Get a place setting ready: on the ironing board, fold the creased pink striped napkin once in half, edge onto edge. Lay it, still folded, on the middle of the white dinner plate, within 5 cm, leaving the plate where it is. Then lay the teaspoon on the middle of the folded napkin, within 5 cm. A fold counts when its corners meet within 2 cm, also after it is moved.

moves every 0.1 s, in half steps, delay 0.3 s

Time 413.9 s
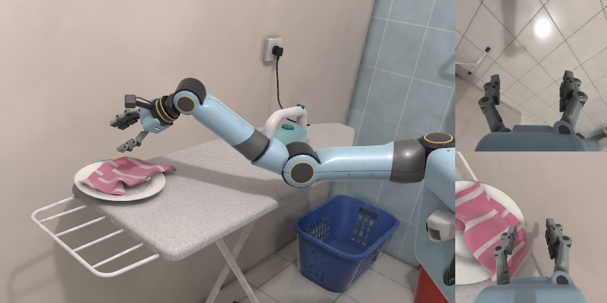C522 R445611516429563532473434570056e557607502 L542708379500600500508500400104e618674384

R514496522542494472500
R508498509556460452500
R501498502564440439500
R501500502566434435500
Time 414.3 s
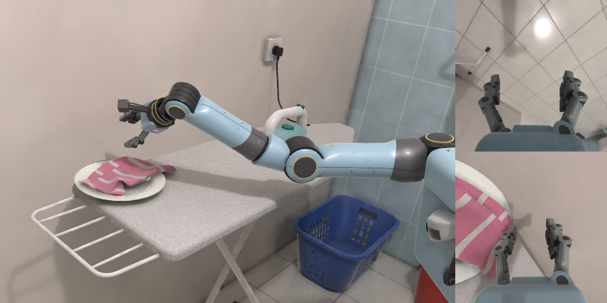C522 R448610524442559556480423561059e556602499 L542708379500600500508500400104e618674384

R501498502564434434500
R501498502564436434500
R500498500563436435500
R502500499564434436500
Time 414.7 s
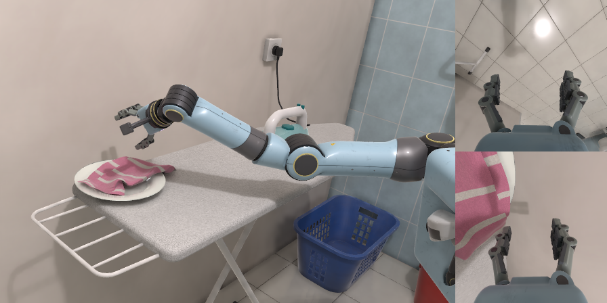C522 R449610524443558558429430500074e556602499 L542708379500600500508500400104e618674384

R502498499566434435500
R503500500566434435500
R500498500564436434500
R501500502560440438500
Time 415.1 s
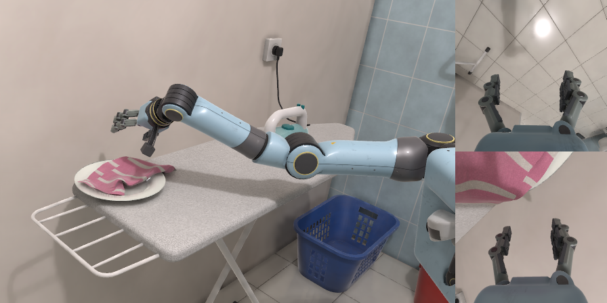C522 R449610524442558557419471449074e556602499 L542708379500600500508500400104e618674384

R501496502540460460500
R503498500517482483500
hold
hold
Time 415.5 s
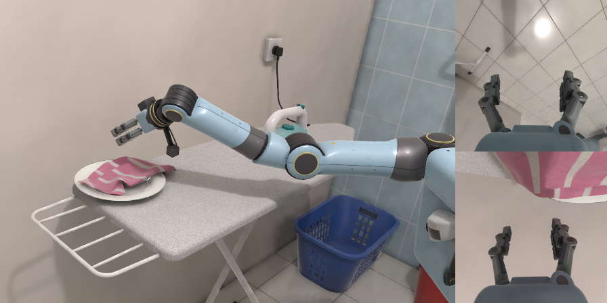C522 R449610524443558558451532419074e556601499 L542708379500600500508500400104e618674384

R500500500523476478500
R500500500547452451500
R502500499561438436500
R503498500564436436500
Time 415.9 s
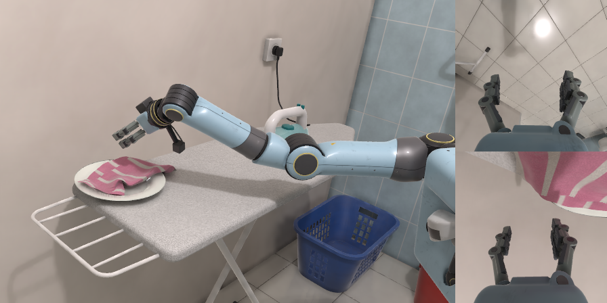C522 R449610524443558558454535419074e556601499 L542708379500600500508500400104e618674384

R503498500564434436500
R501500502564434434500
R500498500564434434500
R500498500564434434500
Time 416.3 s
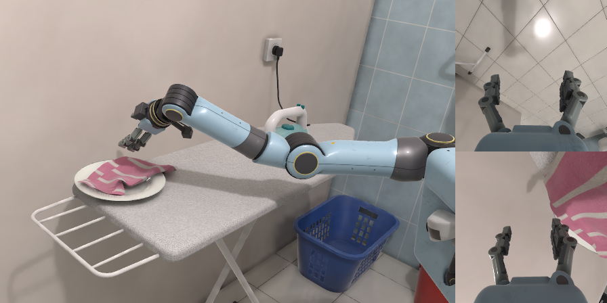C522 R449610524443558558519578440074e556602499 L542708379500600500508500400104e618674384

R500498500564434436500
R503498500564434436500
R503500500564434436500
R500498500564434434500
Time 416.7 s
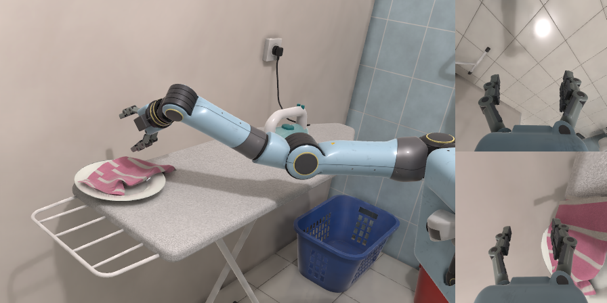C522 R449610524443559558570572496074e556601499 L542708379500600500508500400104e618674384

R500498500564434434500
R500500500561438439500
R500520503541460459500
R497540505520484480500
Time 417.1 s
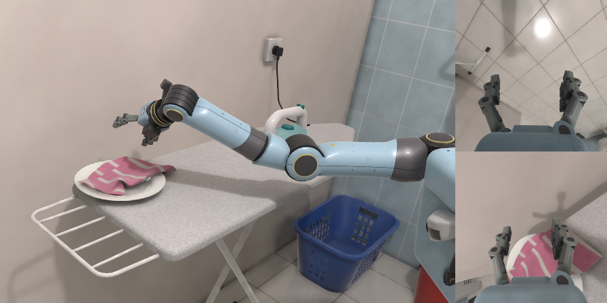C522 R449610524443559557582532549074e556601499 L542708379500600500508500400104e618674384

R497552505506498492500
R497554505505500496500
R497548505505500496500
R497544505505500496500
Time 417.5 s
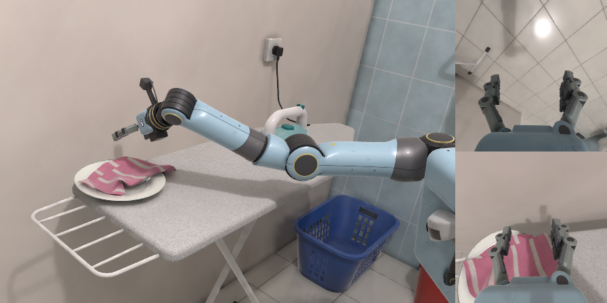C522 R448616525444559559571497570074e556603499 L542708379500600500508500400104e618674384

R498526504
hold
hold
R502498499
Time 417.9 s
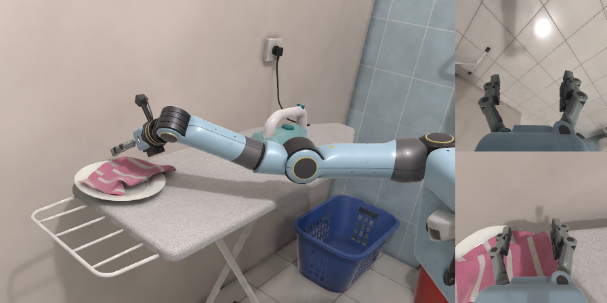C522 R447625526446558560571493570074e557604499 L542708379500600500508500400104e618674384

hold
R502500499
R501504502502500499500
R501508502
R501508502
R503508500
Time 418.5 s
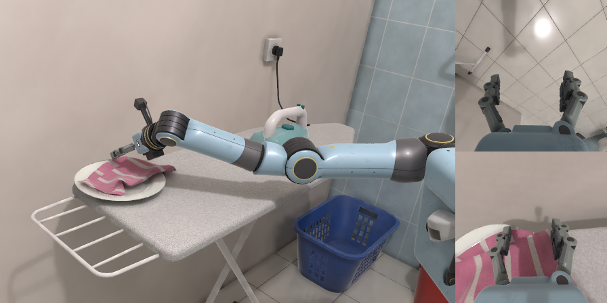C522 R447626526446558561571492570074e557604499 L542708379500600500508500400104e618674384

R502508499
R500508500
R500508500500498500500
R501506502
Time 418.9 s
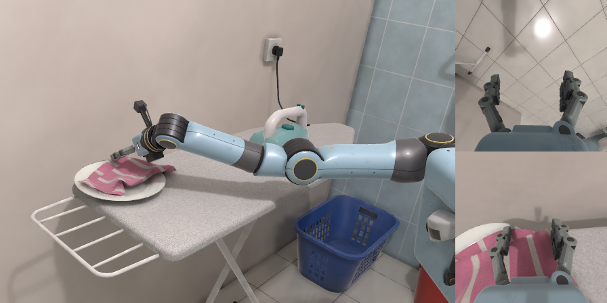C522 R448628526446558561571492570074e557605499 L542708379500600500508500400104e618674384

hold
R501498502
hold
hold
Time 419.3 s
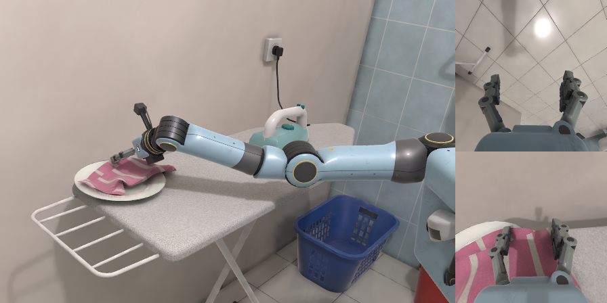C522 R447628526445558560570492571074e557607499 L542708379500600500508500400104e618674384

hold
hold
R500500500
hold
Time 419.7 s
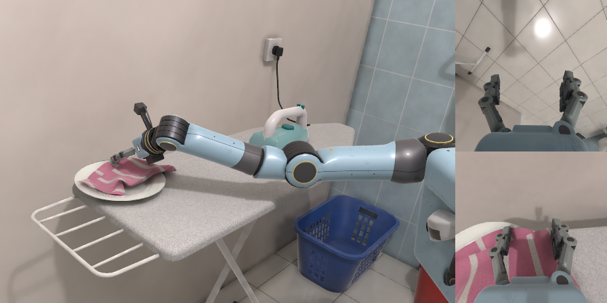C522 R448628526446558560570492571074e557607499 L542708379500600500508500400104e618674384

R502502499500502500500
R501502502498502501500
R501504502494500502500
R503504503491500502500
R501504502489500502500
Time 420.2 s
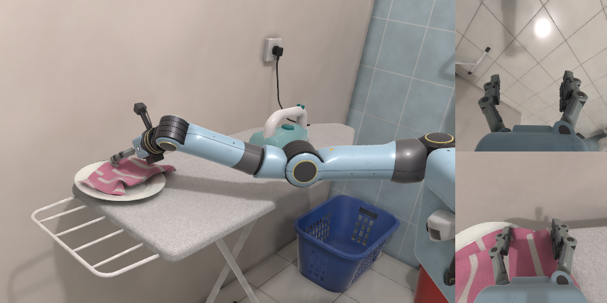C522 R448628526446558561571492570074e557606499 L542708379500600500508500400104e618674384

R501504502490500501500
R501504502491500502500
R501504502491500502500
R501504502491500502500
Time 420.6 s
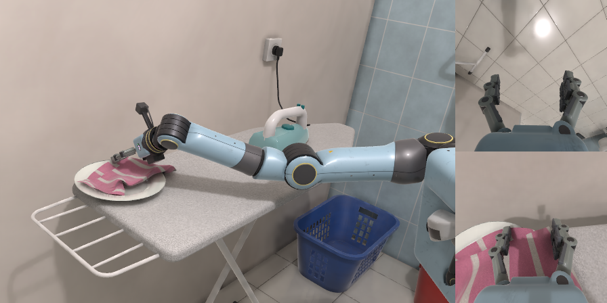C522 R448629526445562556571499571074e557609501 L542708379500600501508500400104e618674384

R501502502493500501500
R501502502494500502500
hold
hold
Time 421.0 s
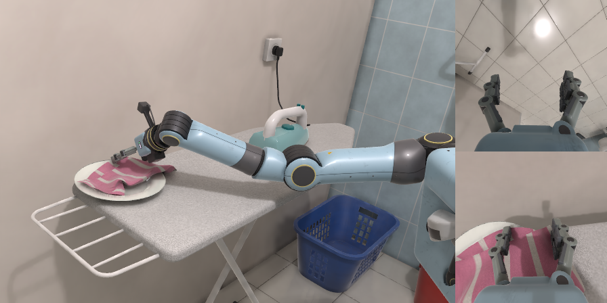C522 R448629526444563553570504571074e557611502 L542708379500600500508500400104e618674384

hold
R500500503497500500500
R500502503
R500502503498500501500
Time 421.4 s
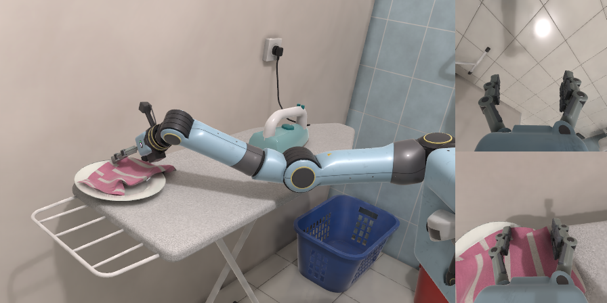C522 R448630526443564551570506571074e557612502 L542708379500600500508500400104e618674384

R500502500498500501500
hold
hold
hold
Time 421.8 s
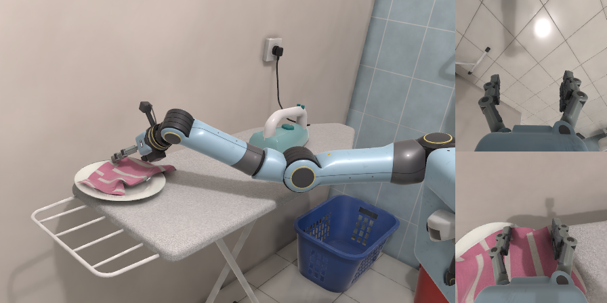C522 R448630527442564550570508571074e558612503 L542708379500600500508500400104e618674384

hold
R501502502498500501500
hold
R501502502
R500502500500502500500
hold
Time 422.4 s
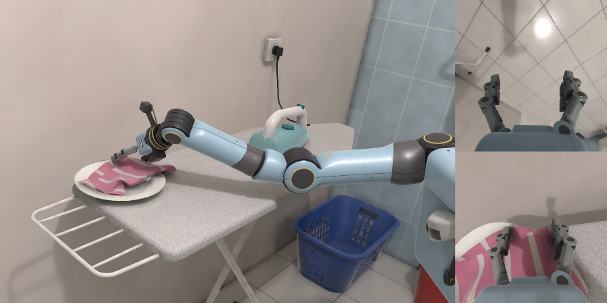C522 R448630527442564549570509571074e558613503 L542708379500600500508500400104e618674384

R501502502500500500500
R501502502
hold
hold
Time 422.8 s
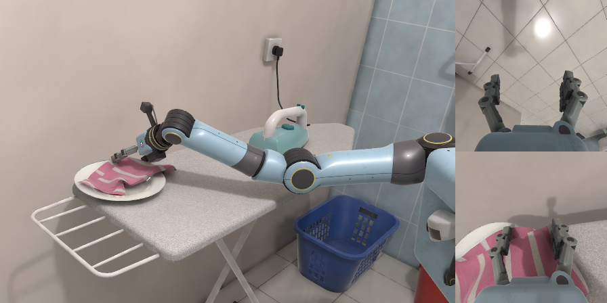C522 R448630527442564550570510570074e558613503 L542708379500600500508500400104e618674384

R501502502502500499503
R503502503502500499507
R503502503
R504502505
hold
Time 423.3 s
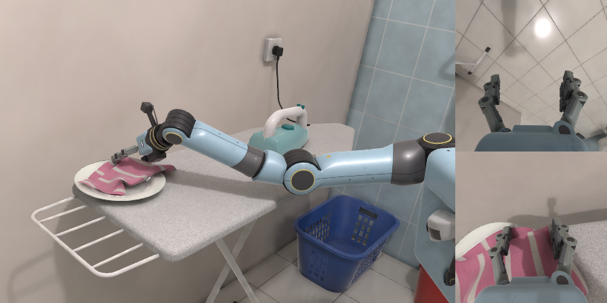C522 R448630527441564550570509571079e558614503 L542708379500600500508500400104e618674384

hold
hold
R498502501502500499500
R498502501503500497500
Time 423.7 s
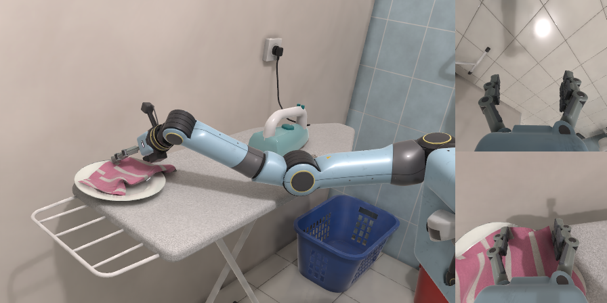C522 R448630527442564550570509571080e558615503 L542708379500600500508500400104e618674384

hold
R501502502
hold
hold
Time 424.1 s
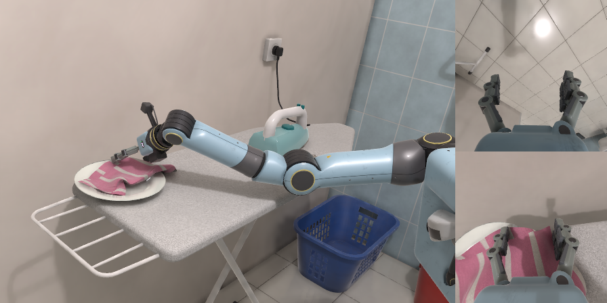C522 R448630527442564551570508571081e558613503 L542708379500600500508500400104e618674384

hold
R501502502502502499504
R503502503
R503502503500500497500
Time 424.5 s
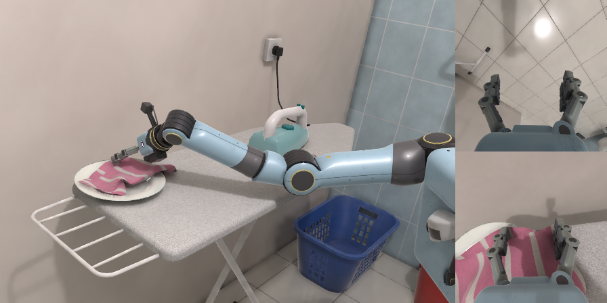C522 R448630527442564550570508571081e558614503 L542708379500600500508500400104e618674384

R500502503
hold
hold
hold
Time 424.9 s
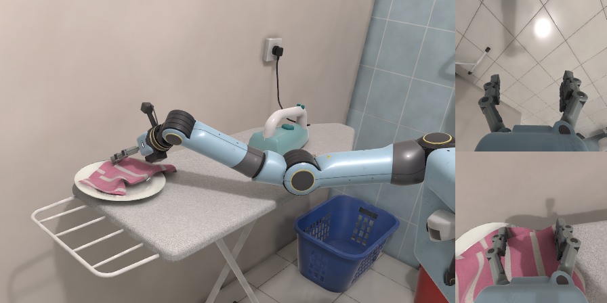C522 R448630528443565551570507571086e558613503 L542708379500600500508500400104e618674384

R503502503502500499503
hold
R501502504
R500502503
hold
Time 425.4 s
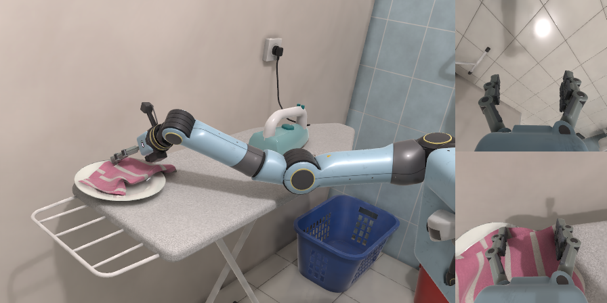C522 R449630528443565551570507571089e558614503 L542708379500600500508500400104e618674384

hold
R501502504502500499504
R502504506
hold
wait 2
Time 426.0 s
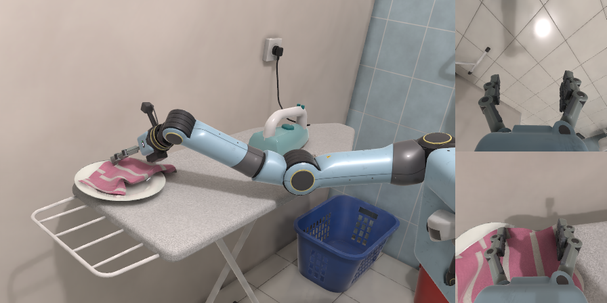C522 R449631529443564551570507571093e558614504 L542708379500600500508500400104e618674384

R501504504502502499505
R502504506
hold
hold
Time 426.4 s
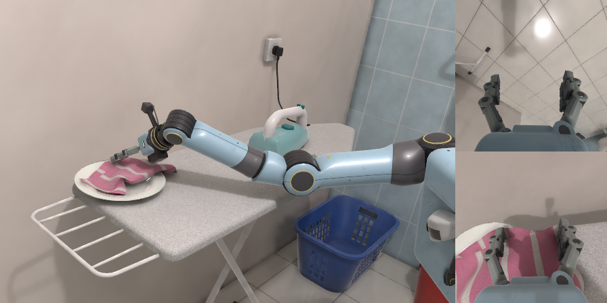C522 R449631529443564551570506571098e558614504 L542708379500600500508500400104e618674384

hold
R501502504502500499504
R502504506
R502502506
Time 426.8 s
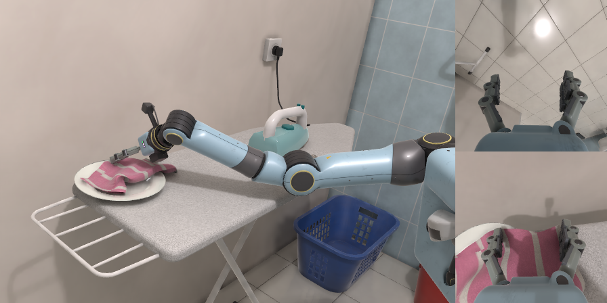C522 R449631529443564551571506570099e558615504 L542708379500600501508500400104e618674384

hold
hold
hold
hold
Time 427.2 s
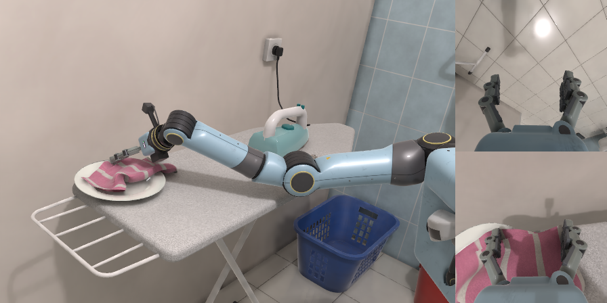C522 R449631530443564551570506571103e558615504 L542708379500600501508500400104e618674384

R500502503503500497500
R501500502
R501500502506500498500
R501498502509500498500
R500498500512500495500
R500496500513502494500
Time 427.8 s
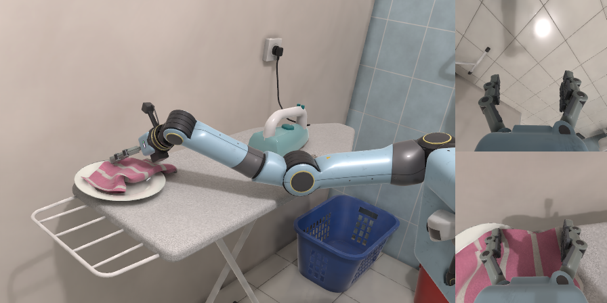C522 R449631530443563553570504571103e558615504 L542708379500600500508500400104e618674384

R500496500515502495500
R500496500513500497500
R500496503
R500496503505500496500
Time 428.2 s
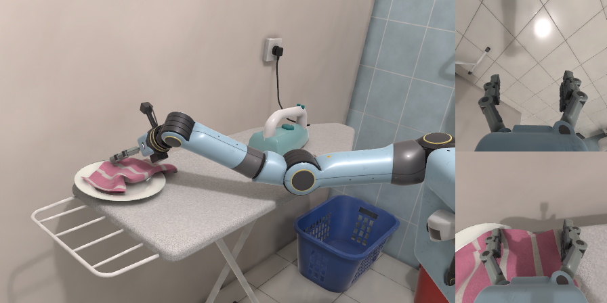C522 R449630530445561557571497571103e558613502 L542708379500600500508500400104e618674384

R501490502
R500484500
R500476500
R500468497498500501500
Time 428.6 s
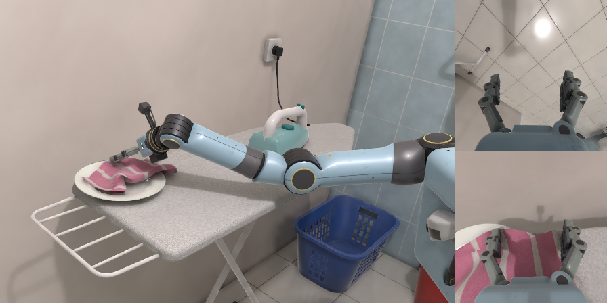C522 R449629530446560559570493571103e558612502 L542708379500600500508500400104e618674384

R497466487487498503500
R491466474475494508500
R487466469468494509500
R487468466467492508500
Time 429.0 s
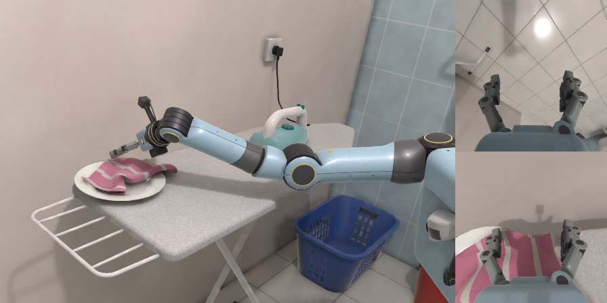C522 R449624529445561558570496571103e557608501 L542708379500600500508500400104e618674384

R485466468467492508500
R485466465467492508500
R485464465467492508500
R485466465467492508500
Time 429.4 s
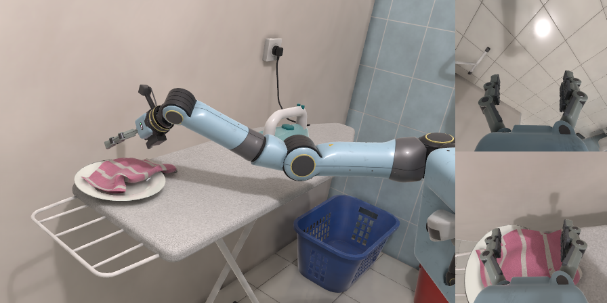C522 R445616522439569538566518573103e556603503 L542708379500600500508500400104e618674384

R487466469468492509500
R489470472471494506500
R494480481483496504500
hold
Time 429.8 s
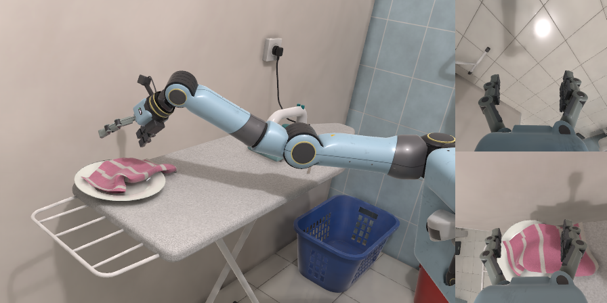C522 R443610515433572519561538570103e556595505 L542708379500600500508500400104e618674384

hold
hold
hold
hold
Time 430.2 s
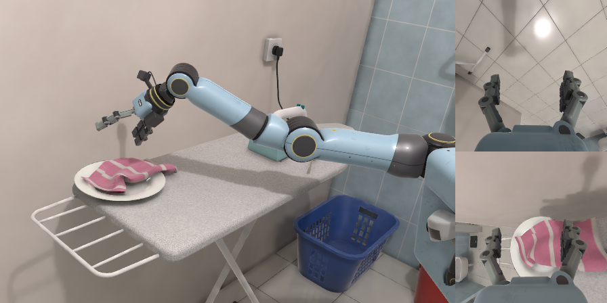C522 R442608513432572515560542568103e556593506 L542708379500600500508500400104e618674384

hold
R501502502
hold
hold
R500498500
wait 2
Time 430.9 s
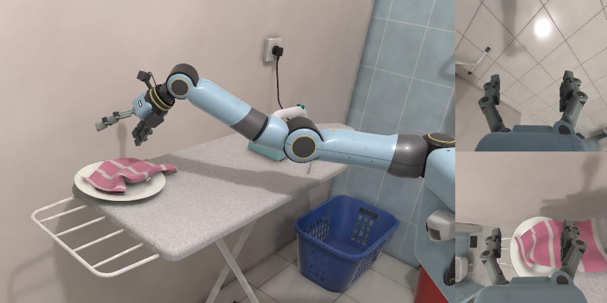C522 R442609513432572515560542568103e556594506 L542708379500600500508500400104e618674384

R509500471500496503488
R518504442502492506474
R526510417504488507500
R527508413505488509471
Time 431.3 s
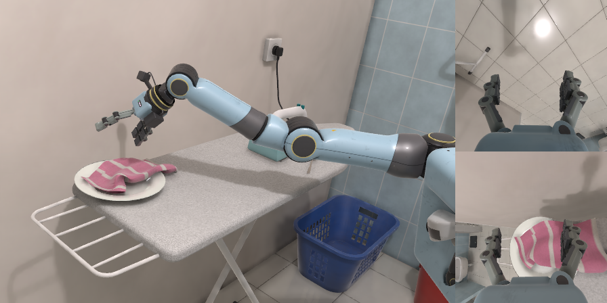C522 R442608512432572514559542569100e556595506 L542708379500600500508500400104e618674384

R531508410505488509500
R531508410505488509483
R526514417507488508500
R518520429505490506500
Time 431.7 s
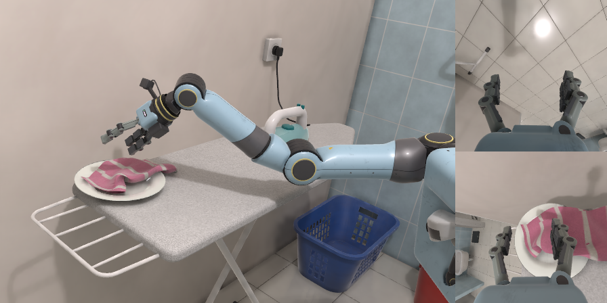C522 R447610498427568511552543574062e558611497 L542708379500600500508500400104e618674384

R506534455503494503500
R496540483
R493528498
hold
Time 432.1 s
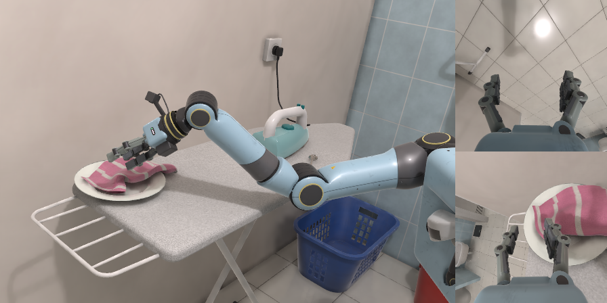C522 R451614481423564508544543579050e561619489 L542708379500600500508500400104e618674384

R502498499
hold
R501500502
R497504503
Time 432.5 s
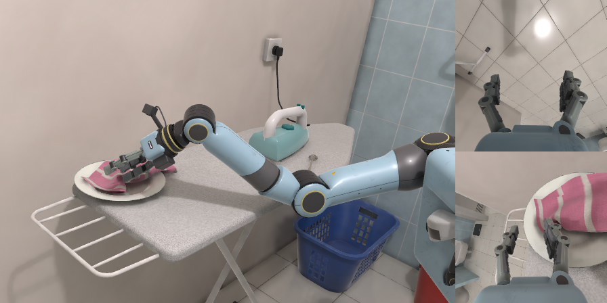C522 R450618481423564508544543579050e562621489 L542708379500600500508500400104e618674384

R487514506
R484522506501500502500
R487526503
R494522500
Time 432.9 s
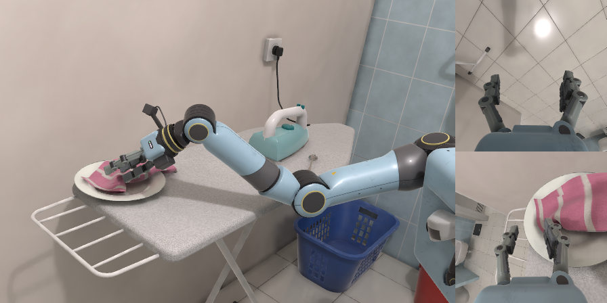C522 R449619481423564508544543579050e562620489 L542708379500600500508500400104e618674384

R498516501
R500508500
hold
hold
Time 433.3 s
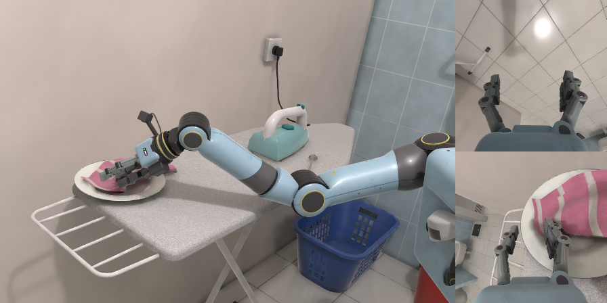C522 R447624482423563508544543579050e562622490 L542708379500600500508500400104e618674384

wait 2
R503500500
hold
R503502500497500500500
R502502499
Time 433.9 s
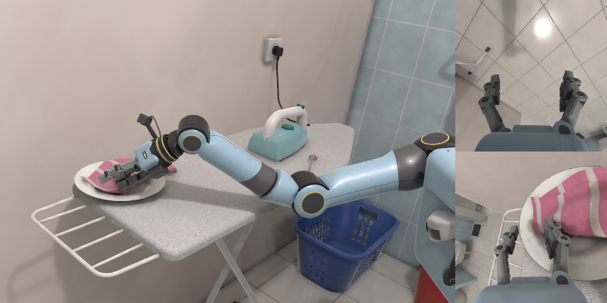C522 R447625482423563508544543579050e562622490 L542708379500600500508500400104e618674384

R501504502
R500504500
R501504502
R500504500
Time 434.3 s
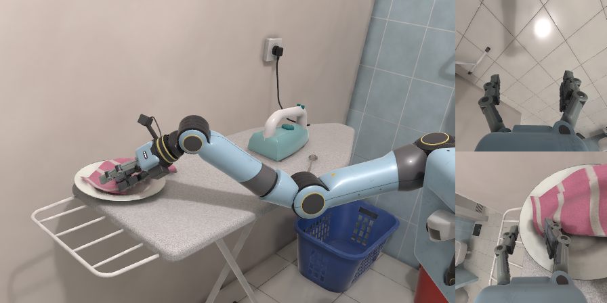C522 R447625482423563507544544579050e562623490 L542708379500600500508500400104e618674384

R502504499
R500504500
hold
R501500502
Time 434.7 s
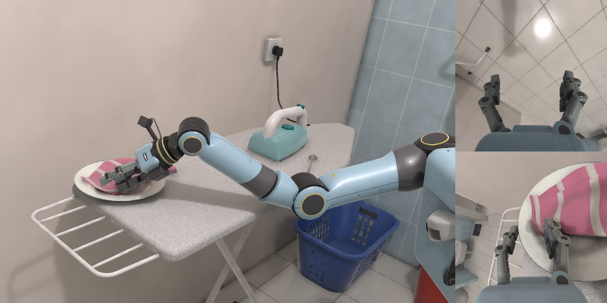C522 R447626482423563507544544579050e562623490 L542708379500600500508500400104e618674384

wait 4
R500498500
hold
hold
R500498497503500500500
R499498493
R498498491
